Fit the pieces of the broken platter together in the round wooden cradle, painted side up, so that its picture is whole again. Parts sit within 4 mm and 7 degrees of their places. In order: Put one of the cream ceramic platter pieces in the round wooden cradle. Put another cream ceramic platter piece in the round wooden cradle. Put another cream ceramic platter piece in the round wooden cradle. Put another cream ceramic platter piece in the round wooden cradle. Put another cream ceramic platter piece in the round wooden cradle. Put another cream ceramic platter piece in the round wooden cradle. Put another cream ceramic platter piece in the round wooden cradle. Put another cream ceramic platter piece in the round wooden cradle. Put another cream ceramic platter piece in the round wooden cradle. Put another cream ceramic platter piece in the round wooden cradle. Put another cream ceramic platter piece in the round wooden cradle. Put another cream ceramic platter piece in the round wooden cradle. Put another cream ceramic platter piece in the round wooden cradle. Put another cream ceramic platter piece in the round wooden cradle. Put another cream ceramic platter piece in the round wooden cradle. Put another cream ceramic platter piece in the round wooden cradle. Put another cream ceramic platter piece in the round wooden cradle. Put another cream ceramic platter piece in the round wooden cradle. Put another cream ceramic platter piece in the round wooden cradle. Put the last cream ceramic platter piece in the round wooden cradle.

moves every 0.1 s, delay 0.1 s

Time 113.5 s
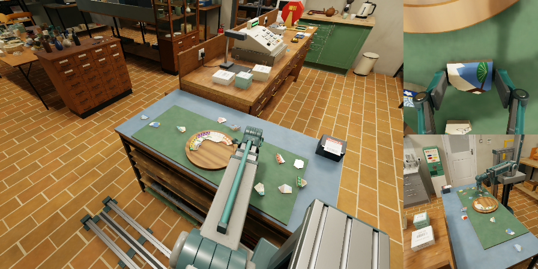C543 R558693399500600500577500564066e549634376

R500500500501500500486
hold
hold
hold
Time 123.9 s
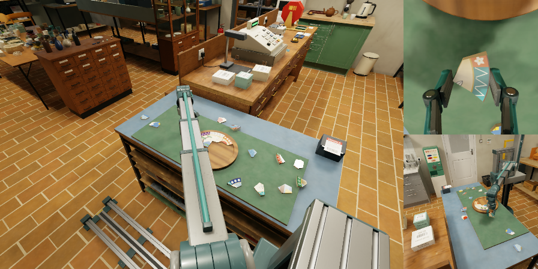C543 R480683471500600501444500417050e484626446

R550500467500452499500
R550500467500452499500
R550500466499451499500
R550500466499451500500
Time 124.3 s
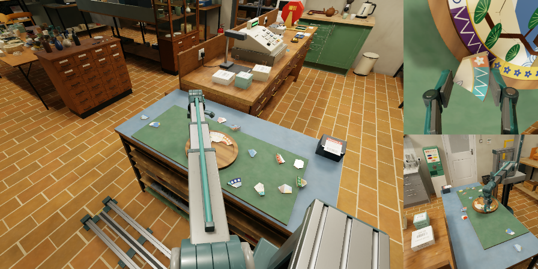C543 R497683460500600501496501400050e498626435

R550500466500451500500
R549500466500452500500
R549500466500452499500
R550500466500451499500
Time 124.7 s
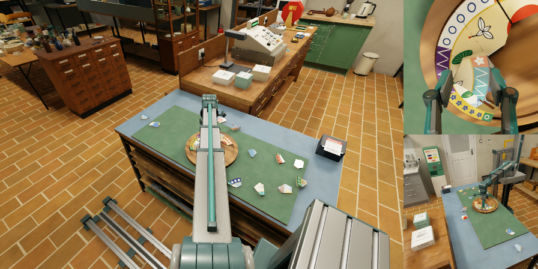C543 R514683449499600501551501414050e513626423

R550500467500451499500
R549500467500453500500
R543501471500458500500
R536503475500464500500
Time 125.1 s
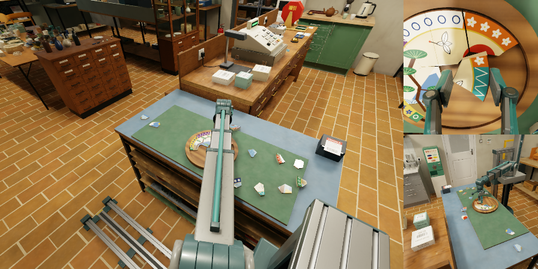C543 R531683437499600501589501454050e528626412

R525504483500474499500
R515504489499484499500
R507502495
R503501498
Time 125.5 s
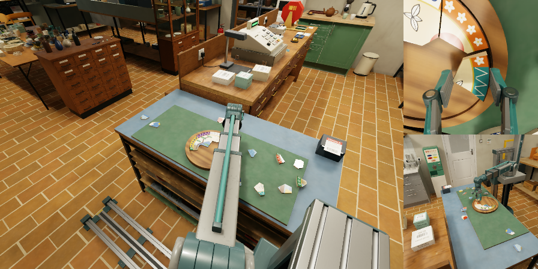C543 R541684430499600500599501487050e536627406

hold
hold
hold
R500501500
R500503500
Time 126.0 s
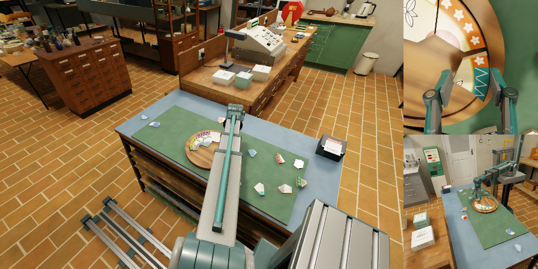C543 R541684430500600500599500489050e536627406

R500505500
R499506500
R499506500
R500506500
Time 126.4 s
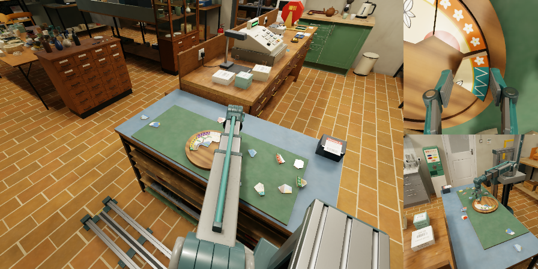C543 R541686430499600500599500489050e536629406

R501506500
R502505501
R502504501
hold
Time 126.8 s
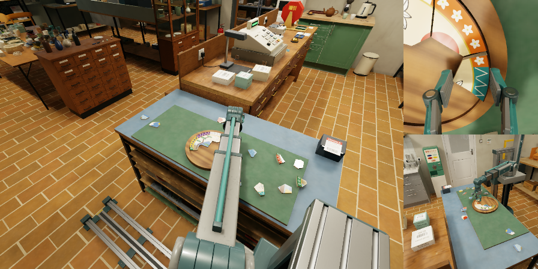C543 R542688430499600500599500489050e537630406

R501501500501500500514
R500500500501500500508
hold
hold
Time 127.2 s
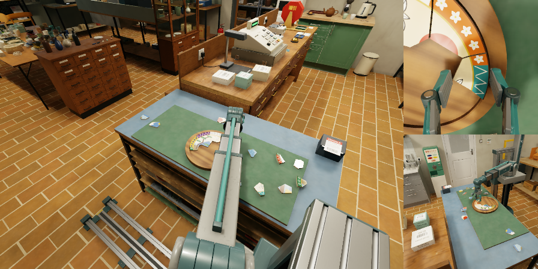C543 R542688430499600500599501489053e537631405

R500500500
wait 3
R500496500
R500491500
R501485499
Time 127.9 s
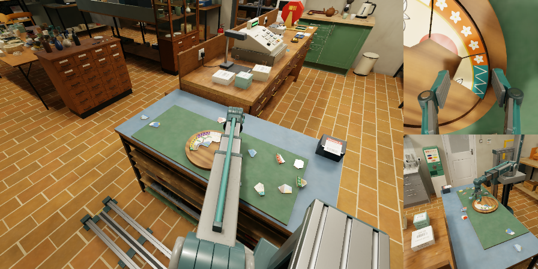C543 R542688430499600501599501489058e537631405

R504481497500500500506
R512484492
R523490485499501500500
R538496476500502500500
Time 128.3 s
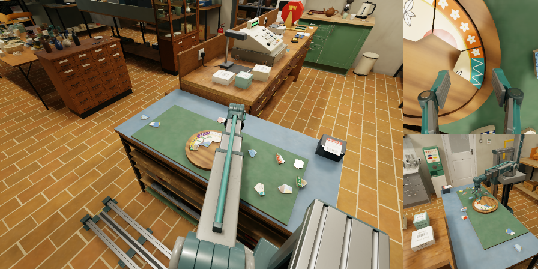C543 R543683429499600501599501489058e538626404

R550498469500503500500
R558499464500504500500
R562500461500504500500
R563500460500504499500
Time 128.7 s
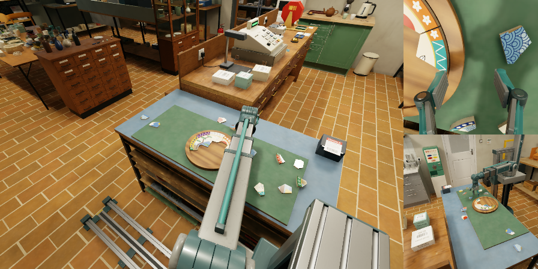C543 R558682420499600501599501486064e550625396

R563500460499504499500
R563500460499504499500
R564500460499504499500
R564500460500504499500
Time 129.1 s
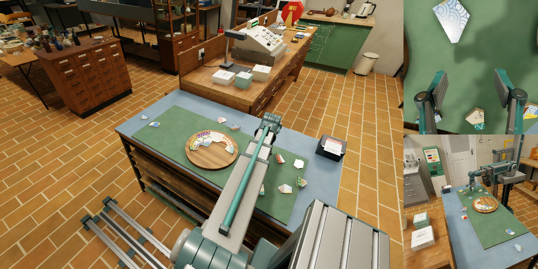C543 R580682407499600500598501482064e568625385

R563500460500504499500
R563500460500504499500
R563501461499504499500
R560502462
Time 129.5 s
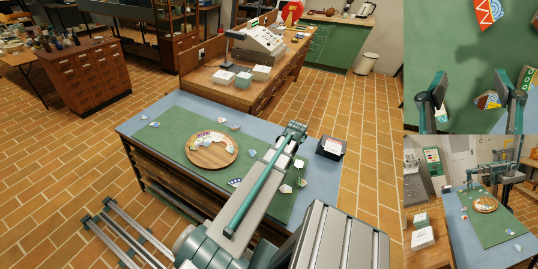C543 R601682393499600501597501477064e586625373

R555504466499503500500
R543508473
R531513481500502499500
R517514489
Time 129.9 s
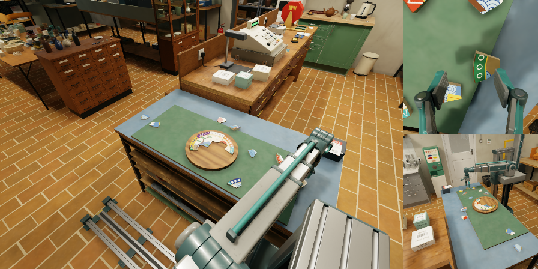C543 R620683381499600500596501474064e602626364

R507511495500501499500
R502506499
hold
hold
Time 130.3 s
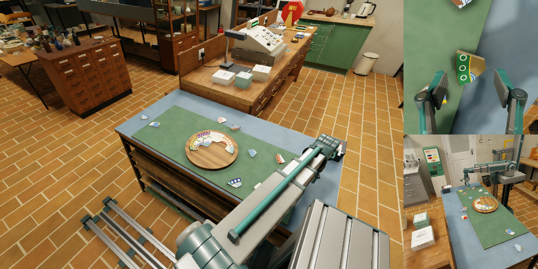C543 R624687378500600500596500473064e606629362

R500500500
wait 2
R500504500
R500508500500501500500
R500513500
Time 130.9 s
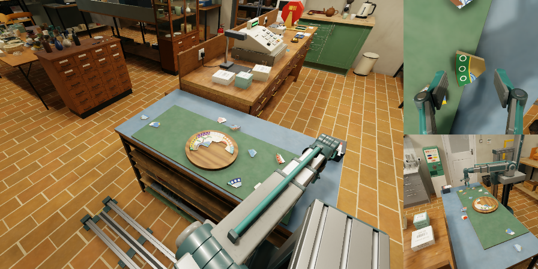C543 R625687378500600500596500472064e605630362

R500515500500501500491
R500513499
R500509500
hold
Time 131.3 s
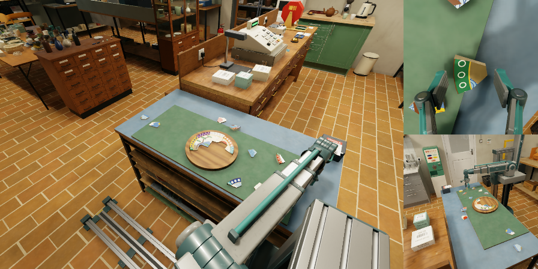C543 R625692378500600500596500471060e606633362

R500502500
hold
R500500500500500500486
R500500500
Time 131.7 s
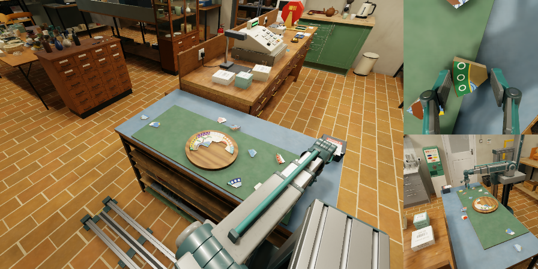C543 R625693378500600500596500471055e606634362

hold
hold
hold
R500500500500500500493
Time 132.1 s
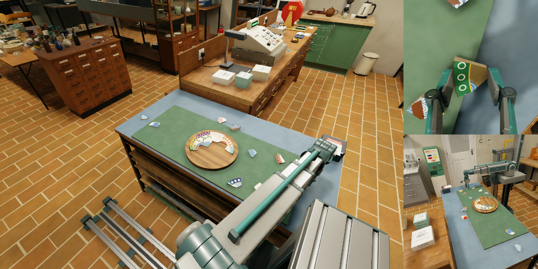C543 R625693378500600500596500471046e606634362

R500500500500500500504
hold
hold
hold
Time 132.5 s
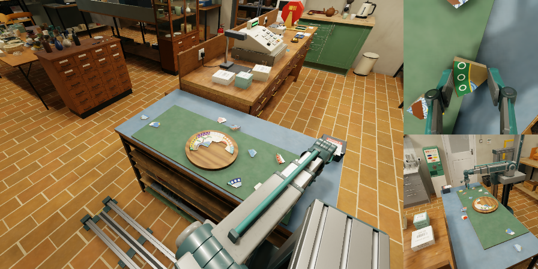C543 R625693378500600500596500471046e606634362

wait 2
R500497500
R500492500
R498482500
R495474501500499500500
R485474505500498500500
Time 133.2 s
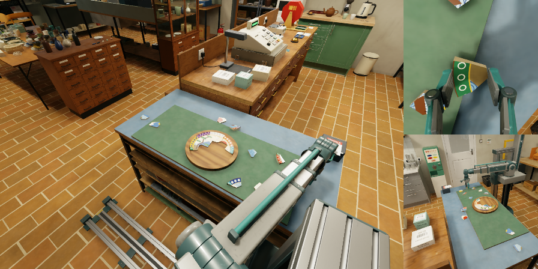C543 R624689378500600500596500471046e605632362

R473480509500495500500
R456489516500493500500
R441495520500490500500
R432499523500489500500
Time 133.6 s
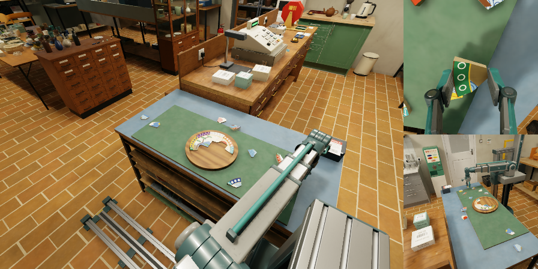C543 R614683382500600500597500477046e598626364

R427500525500488501500
R426500525500488501500
R425500525500488501500
R425500525500488501500
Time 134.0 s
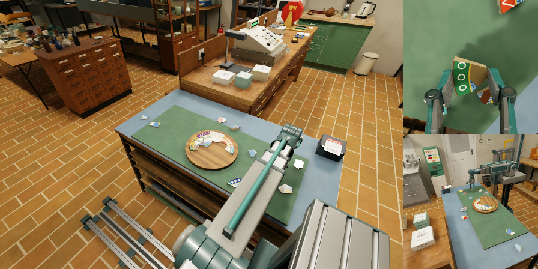C543 R590683390501600500600499491046e577626369

R426500525501488501500
R426500526501488501500
R426500526501487501500
R425500526500487501500
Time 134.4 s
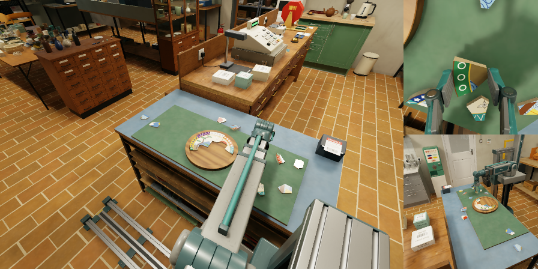C543 R568683398501600500600499503046e556626375

R425500526500488501500
R425500526500488501500
R425500526501488501500
R425500526501487501500
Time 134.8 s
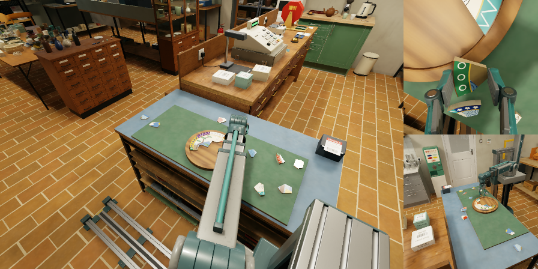C543 R539683407501600500598500520046e536626382

R425500526501488501500
R426500526500488501500
R428500525500488501500
R435502523500489501500
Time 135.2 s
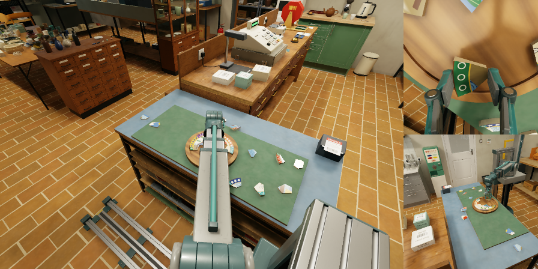C543 R514683416500600500594500533046e515626389

R445503519500491501500
R461504514500494501500
R477504508500496500500
R489502504
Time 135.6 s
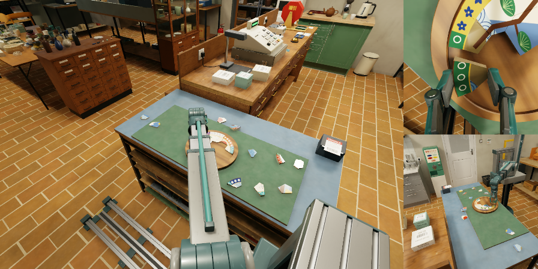C543 R496684422500600500590500543046e499627396

hold
R499500501
hold
hold
R500501500
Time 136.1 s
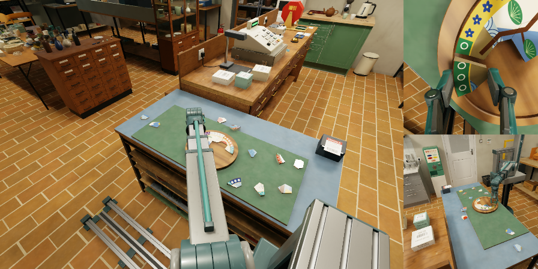C543 R494684422500600500590500544046e497627397

R500503500
R500505500
R501507500
R501507500
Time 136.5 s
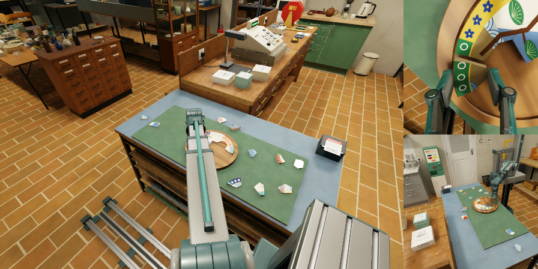C543 R494685422500600500590500544046e497628397

R500507500
R499506500
R498505501
R498503501
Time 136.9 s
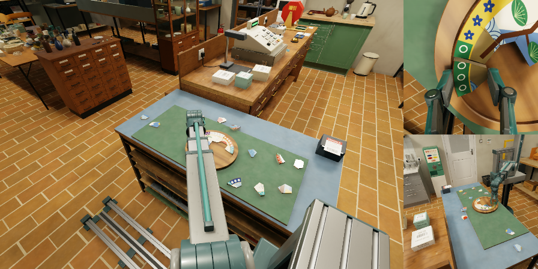C543 R494688422500600500590500544046e497630397

R498502501
R499501500500500500515
R500500500500500500507
R500500500
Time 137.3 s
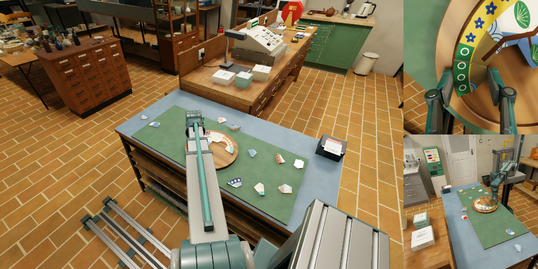C543 R494688423500600500590500544047e496631398

hold
hold
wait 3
R500496500
R500491500
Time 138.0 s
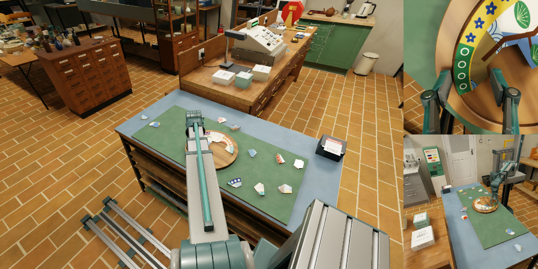C543 R494688423500600500590500544054e496631398

R499485501500501500500
R497481503500502500517
R489484511500504500500
R480490520500507500500
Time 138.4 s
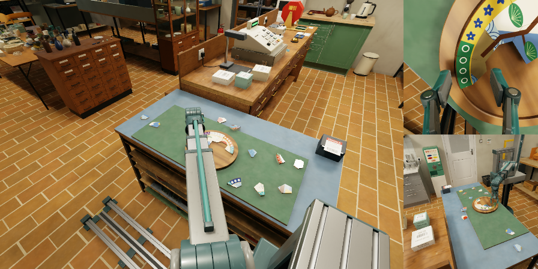C543 R493683423500600500590500543054e496627398

R467496533500512500500
R456499544500516500500
R448500551500519501500
R445500554500520501500
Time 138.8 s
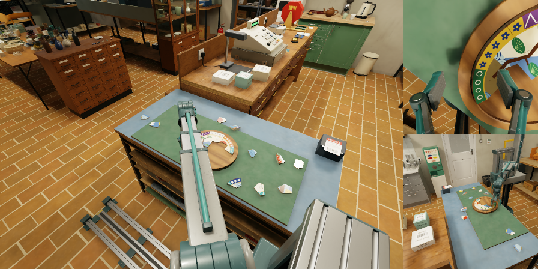C543 R482682435501600500596499529071e488625408

R444500554500520500500
R444500554500520500500
R444500555501520500500
R444500555501520501500
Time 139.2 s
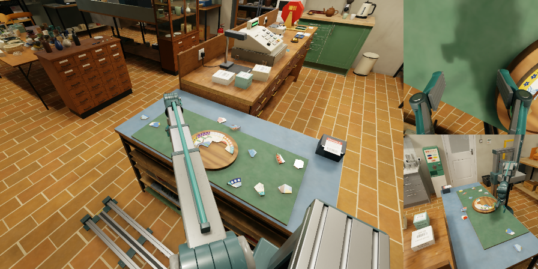C543 R463682453501600500600499506071e471625427

R444500555501520501500
R444500554500520501500
R444500555500520500500
R444500555500520500500
